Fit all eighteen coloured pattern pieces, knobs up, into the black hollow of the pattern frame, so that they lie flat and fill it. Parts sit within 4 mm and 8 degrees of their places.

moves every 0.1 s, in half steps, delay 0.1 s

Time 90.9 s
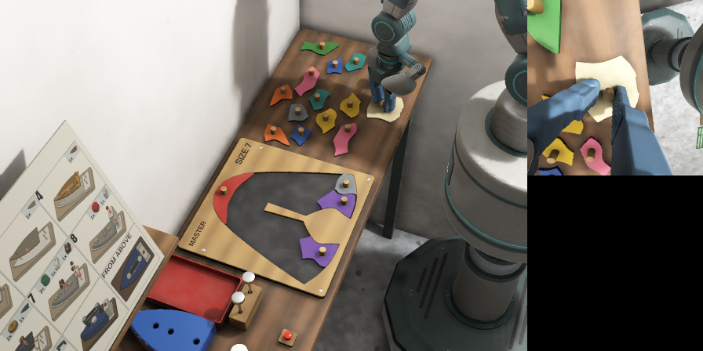C551 R565834565503600496559495420022e584678553

R500502497
hold
R501498499
hold
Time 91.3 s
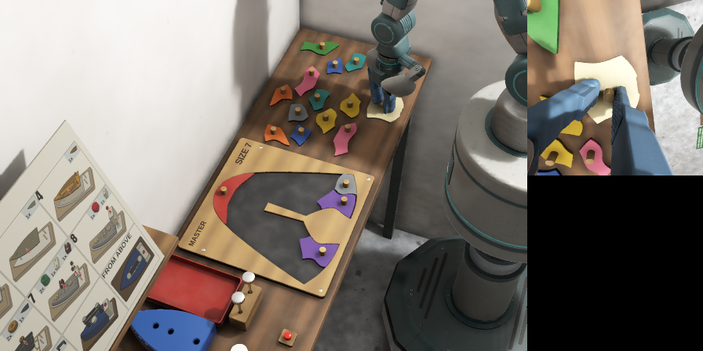C551 R565835565503600496559495420022e583679553

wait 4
R501498499500500500488
hold
hold
R501500499500500500495
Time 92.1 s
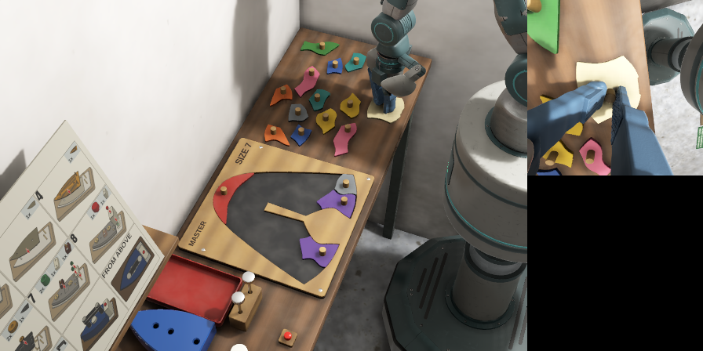C551 R565835565503600496559495420014e583678553

hold
hold
R503494497
R504490499
R503482500
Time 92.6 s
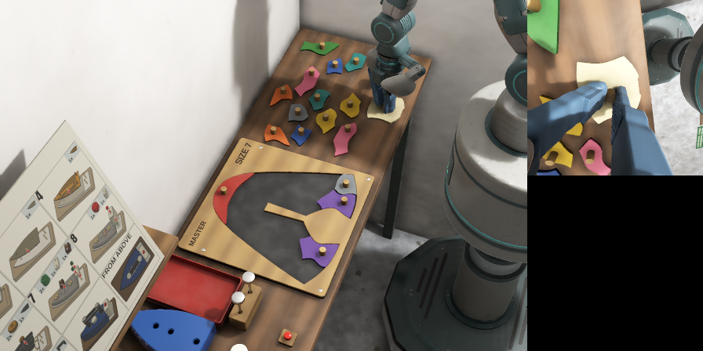C551 R565834565503600496559495420013e584678553

R500476500
R500470500
R500466497
R493472493
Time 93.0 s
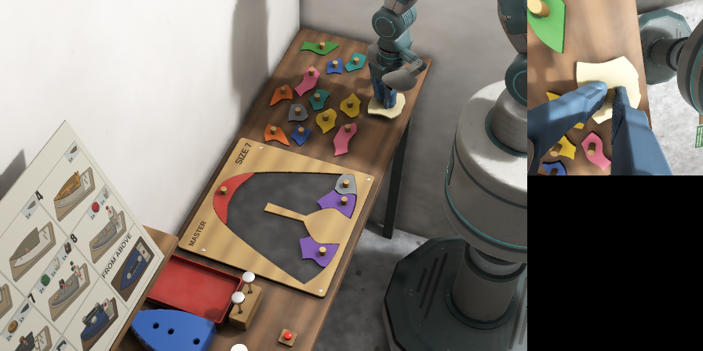C551 R565830565503600496559495420013e588675550

R483482489
R466490483
R452496475
R439498468
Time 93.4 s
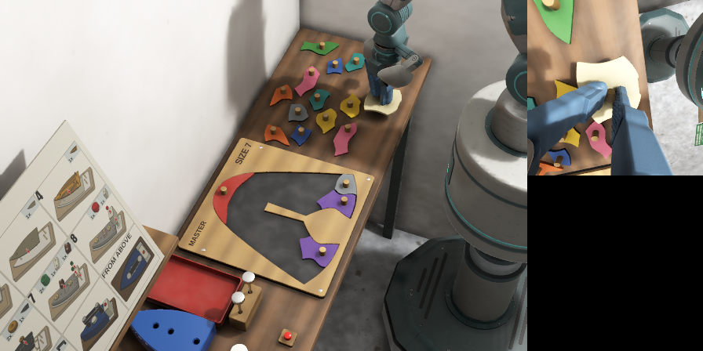C551 R561826563503600496559495420013e589673546

R433498462
R429500458
R426500455
R425500451499498501500
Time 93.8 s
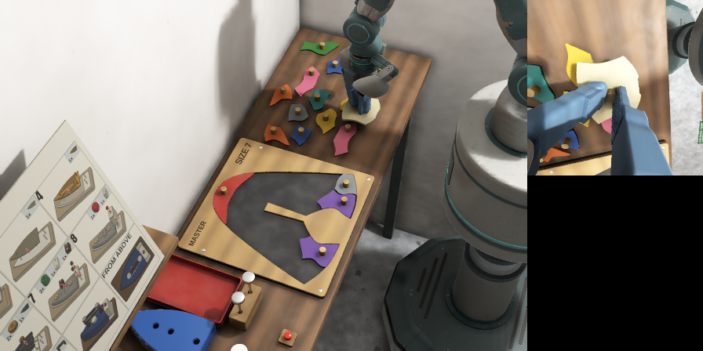C551 R546826555504600496559495420013e581676541

R428498448
R429496447
R428498445
R426500444
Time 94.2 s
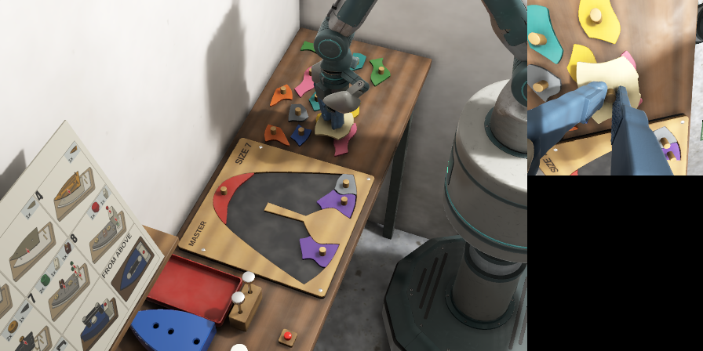C551 R530826544504600496560495420013e574679534

R426500441
R427498440
R429496438499498501500
R432494435
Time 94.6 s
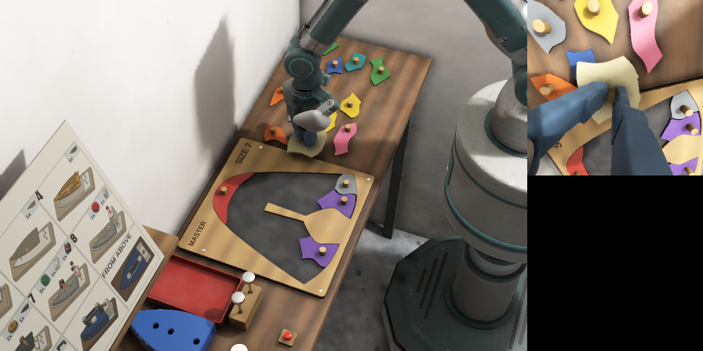C551 R513826532504600496560495420013e566684527

R436490431
R442492428
R443496427
R440498430
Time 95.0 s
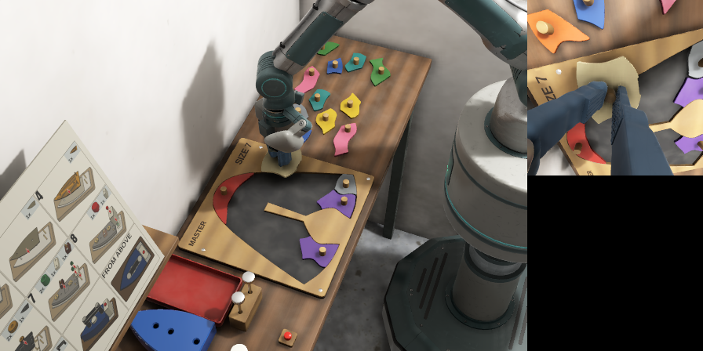C551 R499825516504600496561495421013e559690519

R442498434499498501500
R447496440
R456496445
R470500459
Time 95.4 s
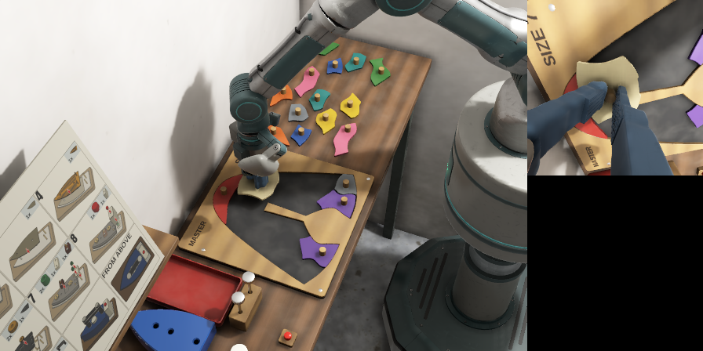C551 R486825502504600496561494421013e553697511

R483504475
R493510490
R500516500
R501516501
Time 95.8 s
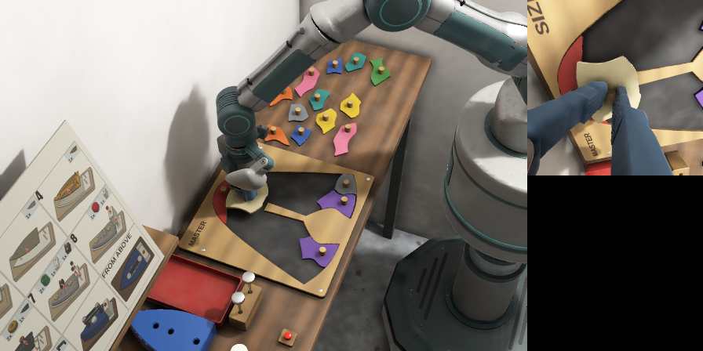C551 R481827495504600496561494421013e551701508

R501512499
R503508500
R503504500
R504500501
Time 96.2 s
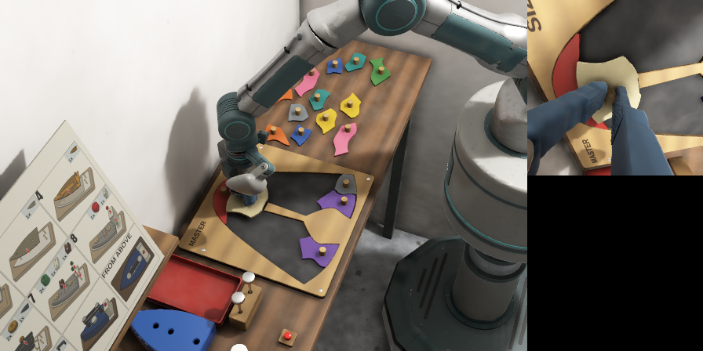C551 R480831495504600496561494421013e549703507

hold
hold
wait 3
R503496503
hold
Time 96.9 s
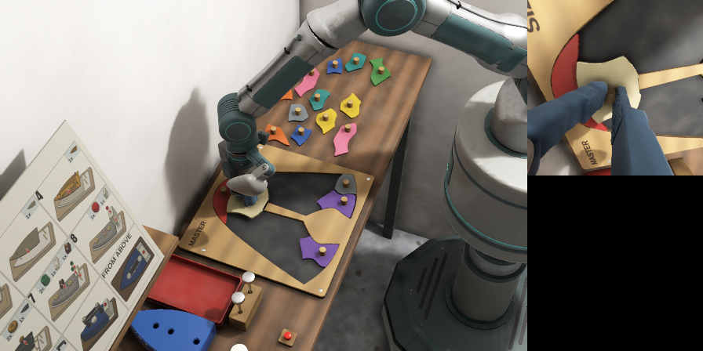C551 R481831495504600496561494421013e549703507

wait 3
R504498501
R504498501500500503500
hold
hold
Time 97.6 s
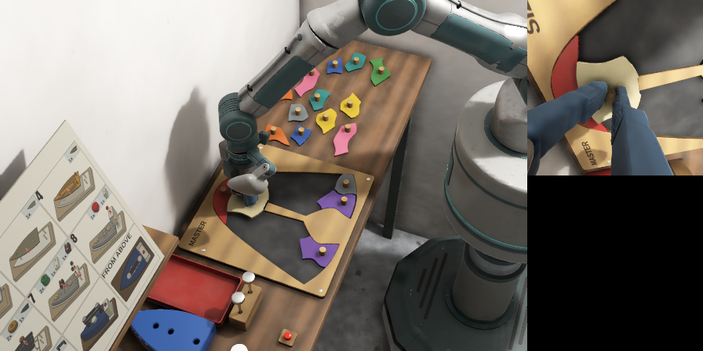C551 R481831495503600496561495421013e549703508

hold
R504498501
R504498501499500499500
R503498503
hold
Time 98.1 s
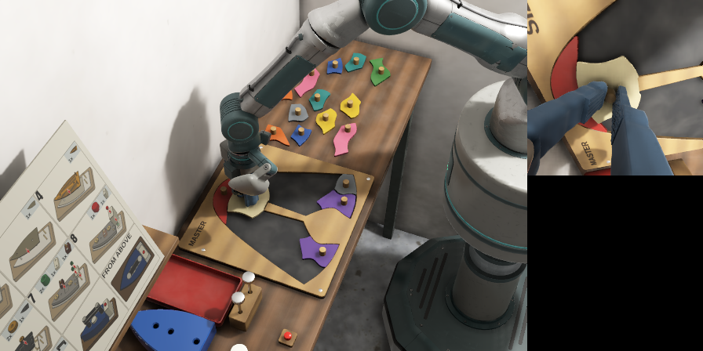C551 R481831495503600496561495421013e550703508

R503500503
R503502500
R503502500
R501502501
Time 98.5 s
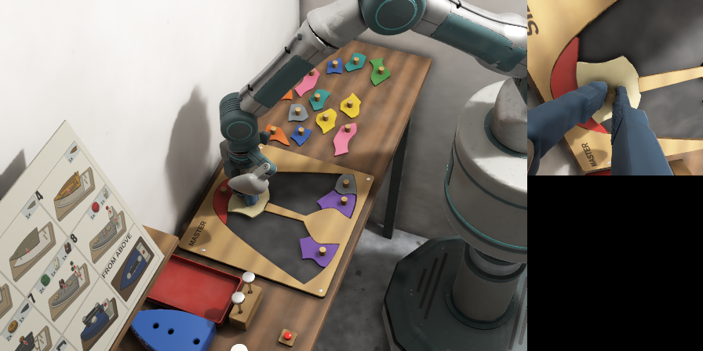C551 R481832496503600495561494421013e549703508

hold
R503500500
R503500500
R503500500
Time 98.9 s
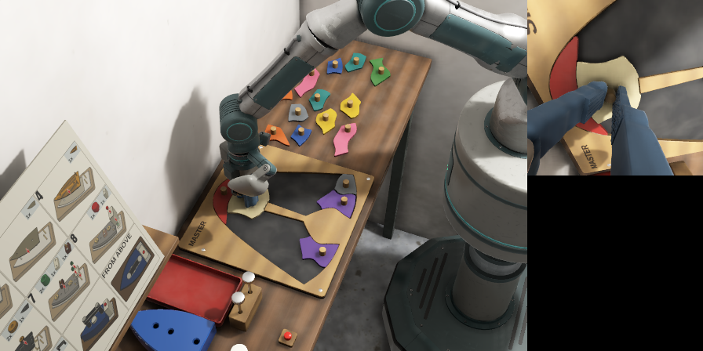C551 R481833496503600495561494421013e549704508

hold
R501498501
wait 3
R503498500500500500515
R503498500500500500505
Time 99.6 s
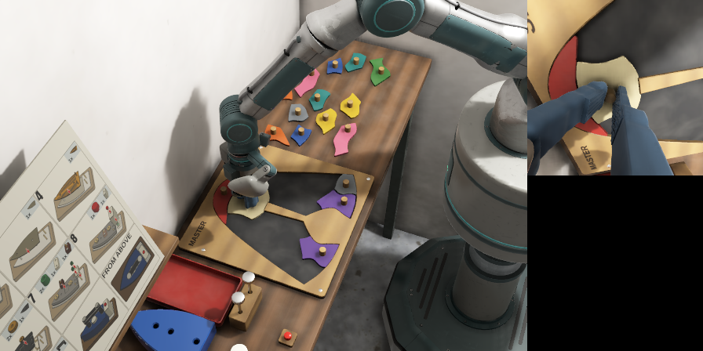C551 R481833495503600495561494421013e549704508

hold
hold
hold
hold
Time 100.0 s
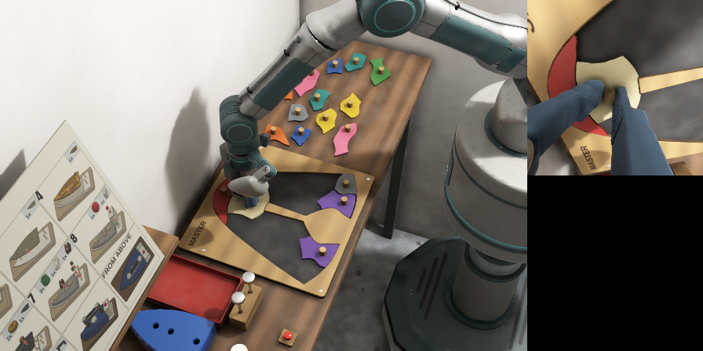C551 R481833495503600495561494421018e549704508

hold
R503496500
R504492499
R504484499
R503476500
R501470501
R500470500
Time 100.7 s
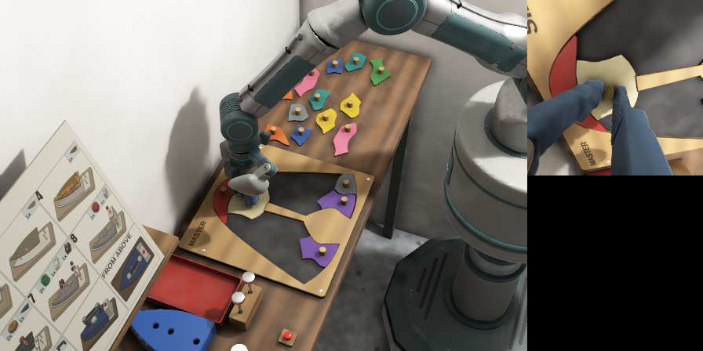C551 R481831495503600495561494421018e550702508

R500480500
R501492501
hold
hold
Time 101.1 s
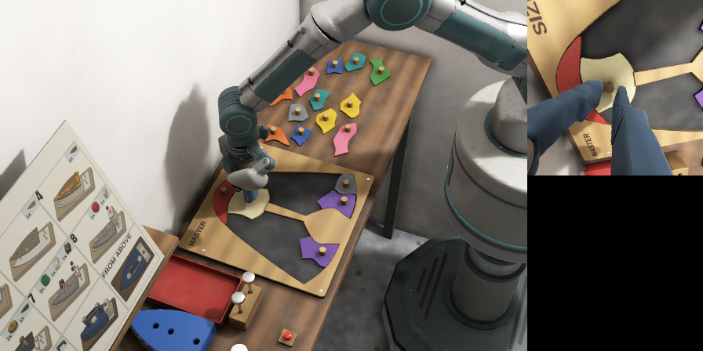C551 R481827495503600495561494421018e551700508

R506490508500504500504
R507484521500508500500
R509488540500514500500
R509494554500520500500
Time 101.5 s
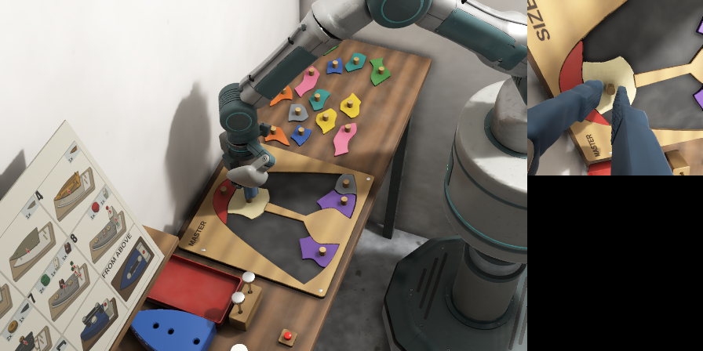C551 R482825497503600495559494419019e552699509

R512496565501526501500
R516498572501530501500
R519500578500532500500
R522500580500532500500
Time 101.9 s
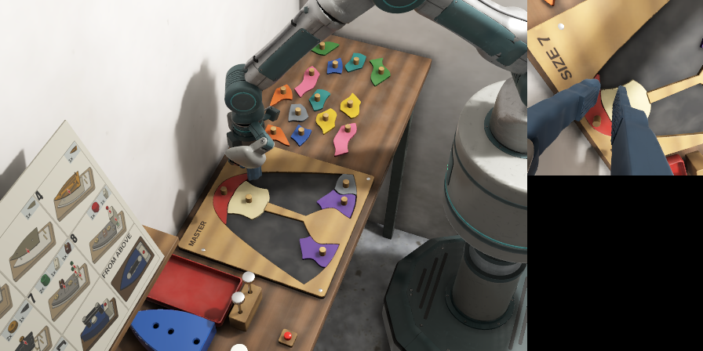C551 R484825511502600495543495410022e553697516

R522498583500532500500
R522496583500532500500
R522496580501532499500
R520496576503530500500
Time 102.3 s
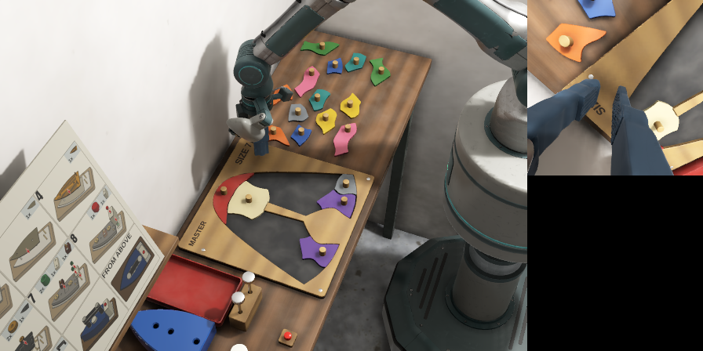C551 R488826529501600494519494402022e556694526

R520496568503528500500
R519496558501524501500
R516500541500516500500
R514506523501510499500
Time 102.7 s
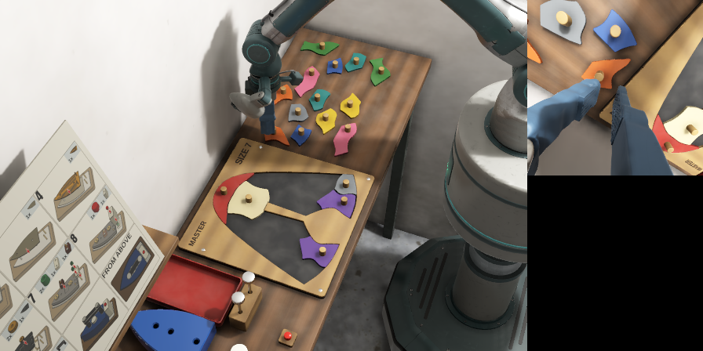C551 R492825543500600495498495400022e558693534

R509512508
R503514503
R501514501
R503508500
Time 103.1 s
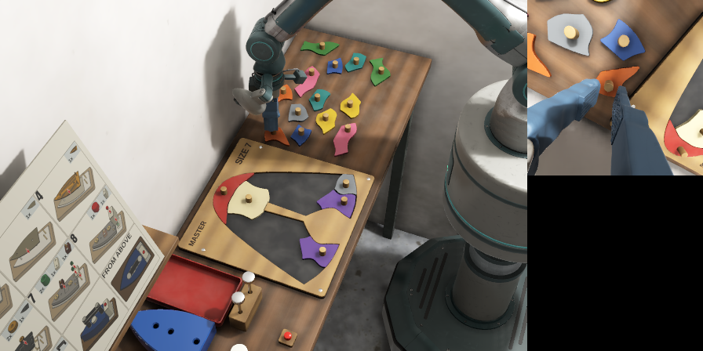C551 R493828547500600495493495400022e557694536

R504504499
R504502499
hold
hold
